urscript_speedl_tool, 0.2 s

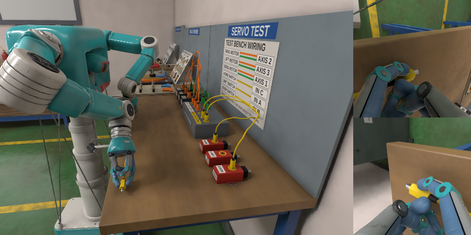R -156 395 461, 11 74 -66, 61 47 63, 0, tips 0 26 78, 18 0 126, 0 19 126, 15 0 92. L -253 396 1049, -11 78 62, -79 -45 42, 0, tips 0 -26 79, 14 0 125, 0 -21 126, 15 0 93. Base. Camera 1256, 0 39 92, 100 0 0

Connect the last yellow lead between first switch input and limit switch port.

speedl(in_tool([-0.020, -0.010, -0.028, -0.01, 0.02, 0.01]), a=5) # right
rq_move(255) # right
set_thumb([0.000, 0.000, 0.000]) # right
set_index([0.000, 0.000, 0.000]) # right
set_middle([0.000, 0.000, 0.000]) # right
set_ring([0.000, 0.000, 0.000]) # right
speedl(in_tool([-0.015, 0.005, -0.027, 0.09, 0.06, -0.01]), a=5) # left
rq_move(255) # left
set_thumb([0.000, 0.000, 0.000]) # left
set_index([0.000, 0.000, 0.000]) # left
set_middle([0.000, 0.000, 0.000]) # left
set_ring([0.000, 0.000, 0.000]) # left
set_base([0.000, 0.000, 0.00])
